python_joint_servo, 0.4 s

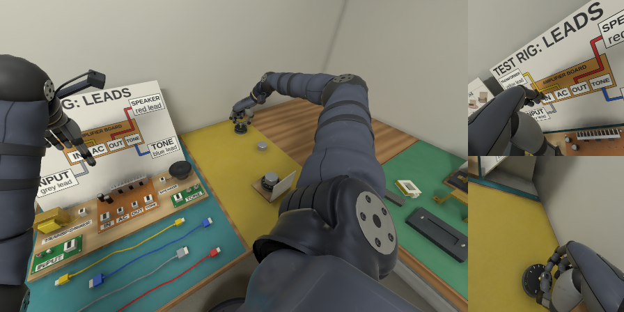R joints -56 103 35 59 141 -55 -64, 505 -626 32, -1 0 -100, 90 43 0, 5, tips 17 32 106, 19 60 108, 6 44 68, -10 41 60, -22 40 54. L joints 71 -16 -36 74 9 -110 41, 604 -87 189, 0 0 -100, -100 0 0, 96, tips 15 12 123, 21 -106 124, 4 -106 125, -13 -107 122, -28 -104 102. Torso joints 564. Camera 102 -65 480, 45 -57 -68, -78 -62 0
right.servo_j([-0.976, 1.794, 0.617, 1.029, 2.466, -0.961, -1.113])
right.gripper.move(0.005)
right.move_thumb(0.017, 0.032, 0.106)
right.move_index(0.019, 0.060, 0.108)
right.move_middle(0.006, 0.044, 0.068)
right.move_ring(-0.010, 0.041, 0.060)
right.move_little(-0.022, 0.040, 0.054)
left.servo_j([1.244, -0.281, -0.629, 1.287, 0.156, -1.923, 0.722])
left.gripper.move(0.096)
left.move_thumb(0.015, 0.012, 0.123)
left.move_index(0.021, -0.106, 0.124)
left.move_middle(0.004, -0.106, 0.125)
left.move_ring(-0.013, -0.107, 0.122)
left.move_little(-0.028, -0.104, 0.102)
torso.move(0.564)

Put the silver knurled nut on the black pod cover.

right.servo_j([-0.985, 1.794, 0.617, 1.031, 2.471, -0.954, -1.118])
right.gripper.move(0.002)
right.move_thumb(0.017, 0.033, 0.106)
right.move_index(0.019, 0.057, 0.107)
